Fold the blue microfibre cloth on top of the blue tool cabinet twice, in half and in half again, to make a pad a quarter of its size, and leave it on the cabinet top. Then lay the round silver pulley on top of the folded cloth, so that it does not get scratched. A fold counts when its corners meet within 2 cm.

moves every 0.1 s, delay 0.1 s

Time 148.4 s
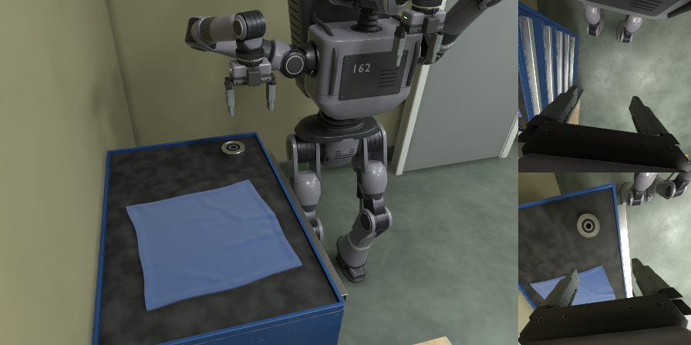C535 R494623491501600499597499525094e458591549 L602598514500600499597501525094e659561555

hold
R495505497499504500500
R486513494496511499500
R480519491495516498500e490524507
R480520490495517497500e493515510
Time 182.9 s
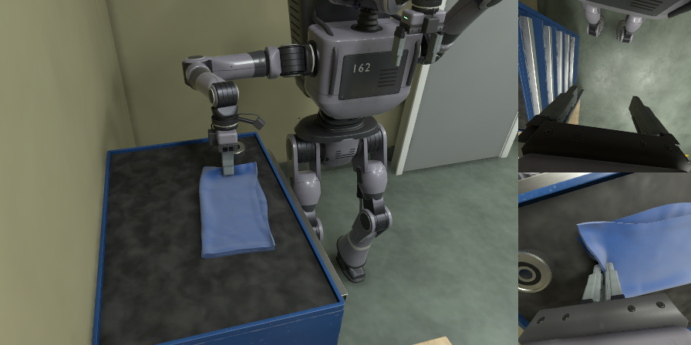C535 R478660476502599487516487402009e452620550 L602598514500600499597501525094e659561555

R504455477498500501500
R505459468497500502500
R506466462497501502500e517475467
R508472456e522473465
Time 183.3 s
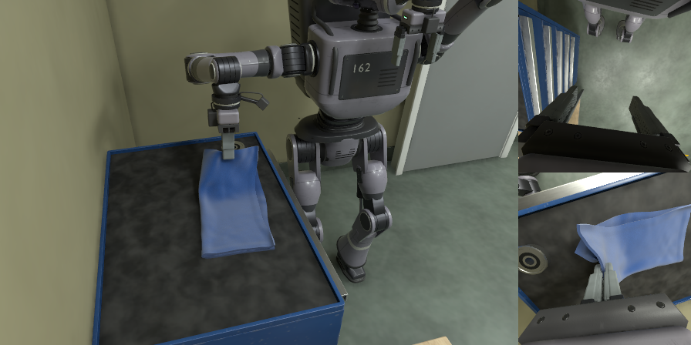C535 R480642465500599484515484402007e456613539 L602598514500600499597501525094e659561555

R508479452497500502500e526475464
R509490449497500502500
R509499448497500501500
R508509449496500501500
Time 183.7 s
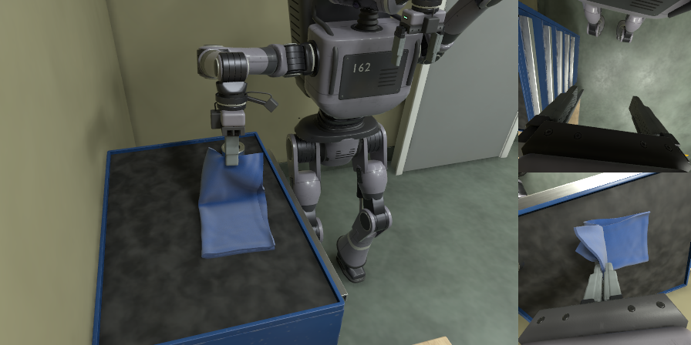C535 R484634444498598481515482403007e468602523 L602598514500600499597501525094e659561555

R508517451496501502500
R507527455496501502500
R506535462496500502500
R503539472
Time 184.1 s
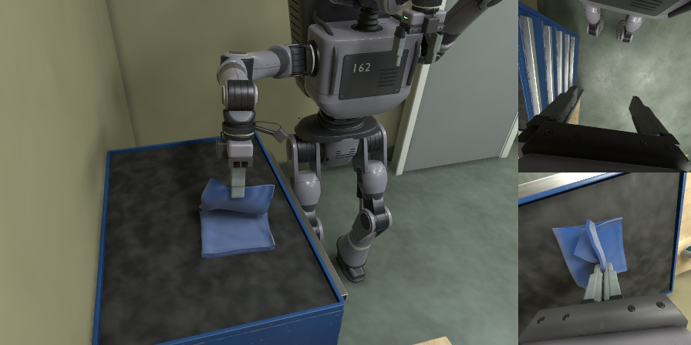C535 R487643423496597477514478404007e485602508 L602598514500600499597501525094e659561555

R502539481497500501500
R501533489
R500526495498501501500
R500515498
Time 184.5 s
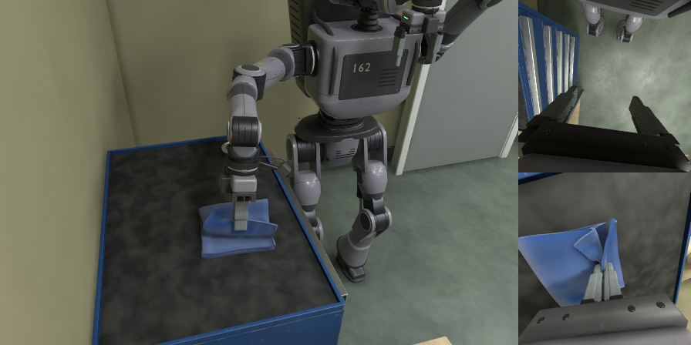C535 R488658416494596474514475404007e493609502 L602598514500600499597501525094e659561555

R499506499499500500523
R499500499
R500499497500500500535
R501499495
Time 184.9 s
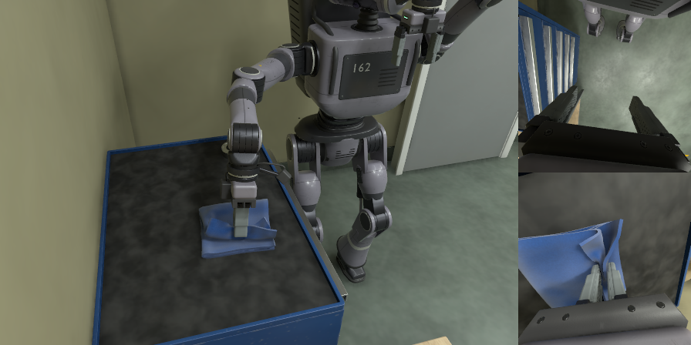C535 R488660415494596473514474404031e492611502 L602598514500600499597501525094e659561555

R501499494
R501499495
R501500496
hold
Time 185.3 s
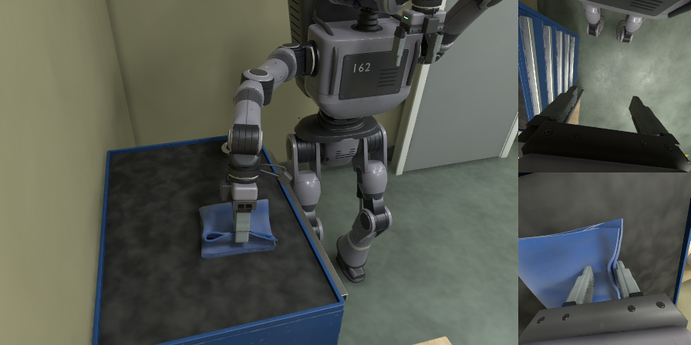C535 R488660413494596473514475404042e498611500 L602598514500600499597501525094e659561555

hold
hold
R500484501498500501500
R500469504497500502500
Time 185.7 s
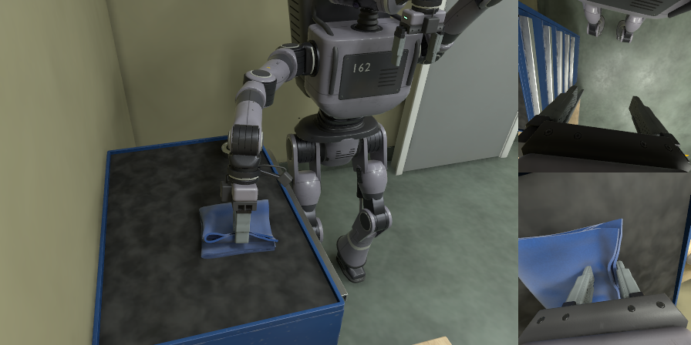C535 R488659413494596473514474404042e500612499 L602598514500600499597501525094e659561555

R498470517499499502500
R496480530502499502500
R495489540504499501500
R495495547505499501511e460494530
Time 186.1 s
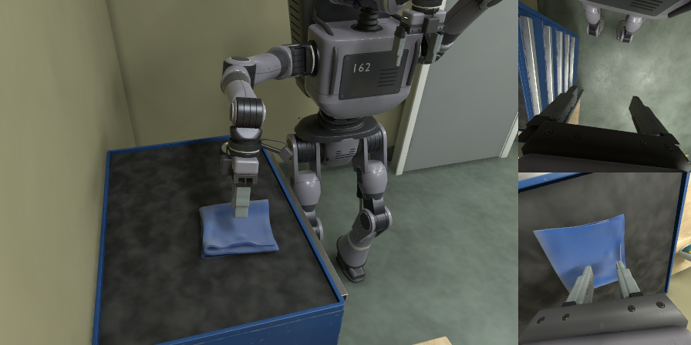C535 R488648422491596473516474405042e486605506 L602598514500600499597501525094e659561555

R495499550505499502500
R496501552505499502521
R495501551505499502500
R495500550505499502532
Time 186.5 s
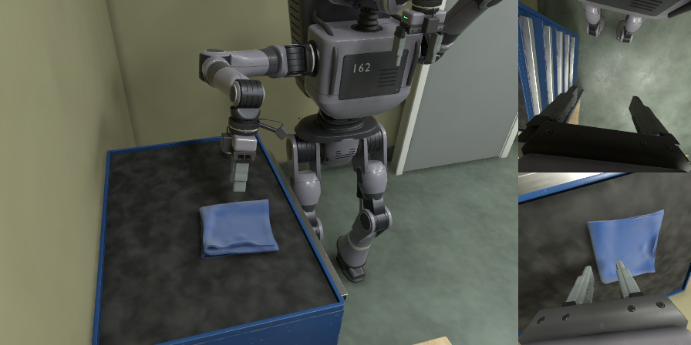C535 R486647444489597479519481404042e469605521 L602598514500600499597501525094e659561555

R495500551505499502500
R495500551505500502540
R495500551505500502533
R495500551505499502513
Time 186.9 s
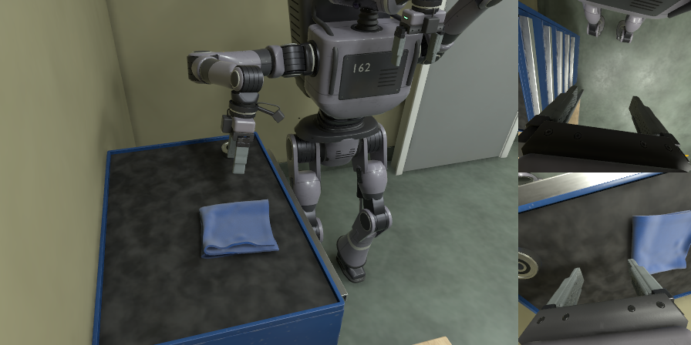C535 R484647466485598484520488403083e459610534 L602598514500600499597501525094e659561555

R495500551505499502500
R496501550505499502500
R496504548504499502500
R496507544504499502500
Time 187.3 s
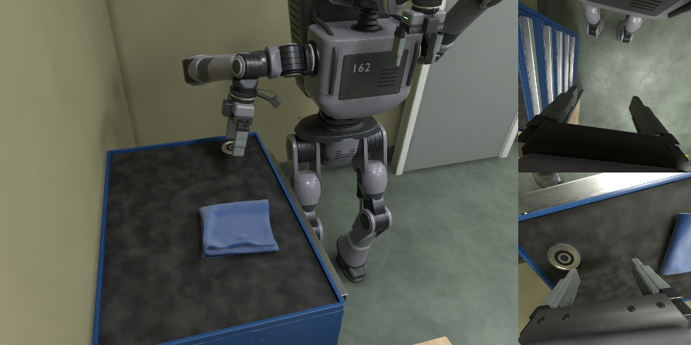C535 R482648488483598490522494403094e453618547 L602598514500600499597501525094e659561555

R496511539504499502500
R497514534504499501500e496509527
R498513526503500501500e498502522
R499507513502500501500e499499511
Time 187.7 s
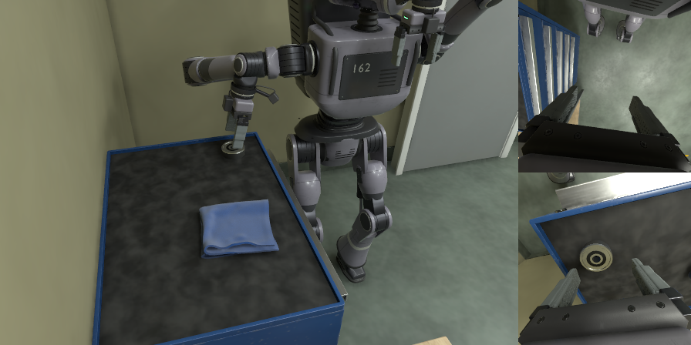C535 R481653505480598494524499403094e451624560 L602598514500600499597501525094e659561555

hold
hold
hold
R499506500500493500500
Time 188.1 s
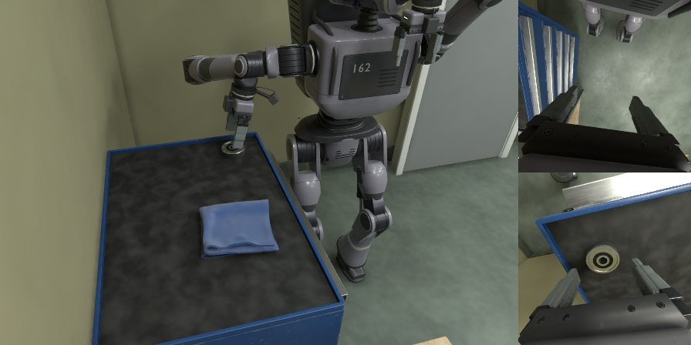C535 R481654506480598495524500403094e450624563 L602598514500600499597501525094e659561555

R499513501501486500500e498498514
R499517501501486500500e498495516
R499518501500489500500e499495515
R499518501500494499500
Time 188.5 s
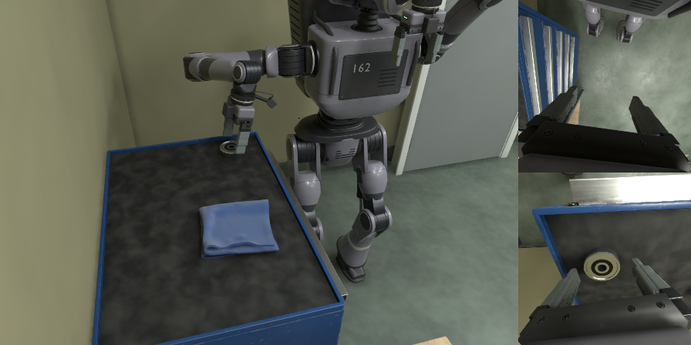C535 R480660507481598492540500408094e450623567 L602598514500600499597501525094e659561555

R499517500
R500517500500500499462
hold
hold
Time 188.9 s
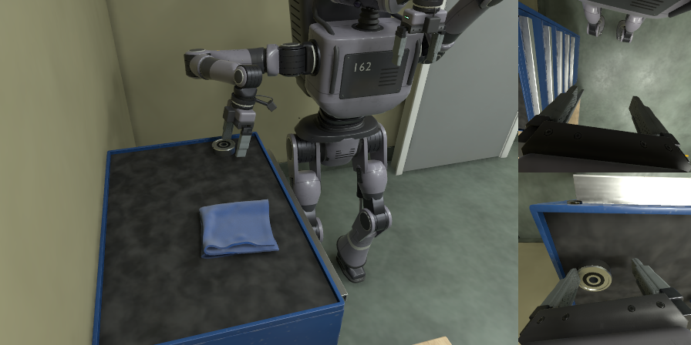C535 R480662507479597493544503410094e450621569 L603598515499600499597501525094e659561555

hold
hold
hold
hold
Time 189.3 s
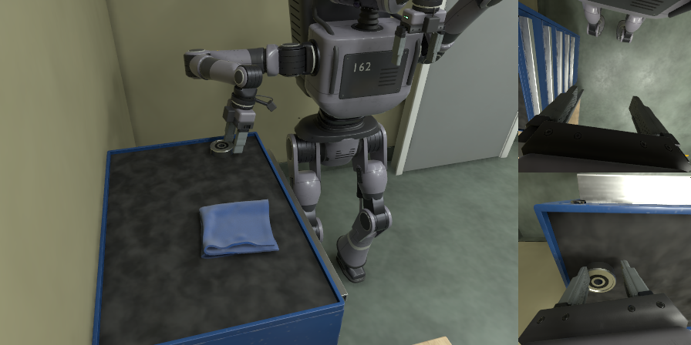C535 R480662508478597494543505410057e450621568 L603598515499600499597501525094e659561555

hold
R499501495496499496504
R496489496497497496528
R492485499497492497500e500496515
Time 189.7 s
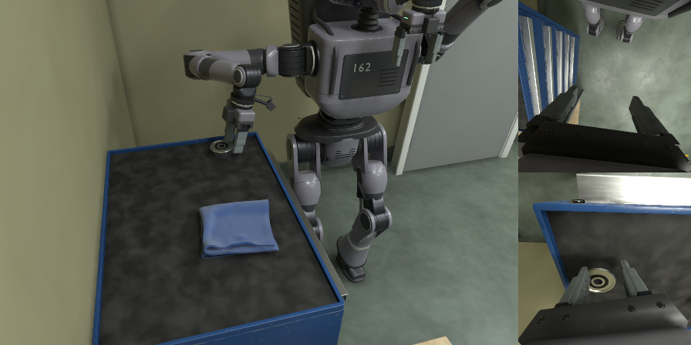C535 R479661507480598493545503411056e450622569 L602599514500600499597501525094e659561555

R491488503498486499533e500494519
R489495502499483499500
R488499501500483499500
R488499502500483500500
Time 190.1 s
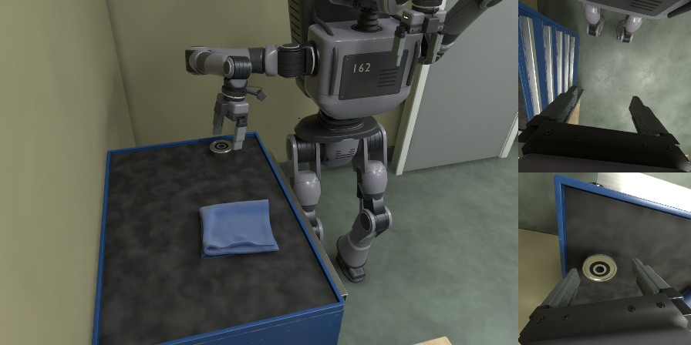C535 R475657508484598488563500422094e450620575 L602598514500600499597501525094e659561555

R489499502499484501500
R493500501499490500500
R498500500500496500500
hold
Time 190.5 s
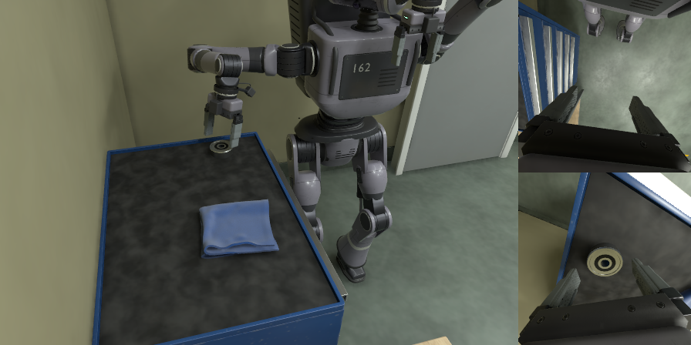C535 R471657509487598484576500435094e451621582 L602598514500600499597501525094e659561555

hold
R500511500
R500520498
R499521498
